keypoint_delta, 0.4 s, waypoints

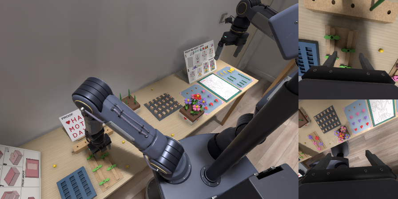R 418 402 709, 0 100 0, 95 0 30, 110. L -229 858 389, 0 100 0, 76 0 65, 70. Base. Camera 924, 3 73 69, 100 -4 0

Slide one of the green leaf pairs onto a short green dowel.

R500500500 L501545500502501497502501497 B500500500
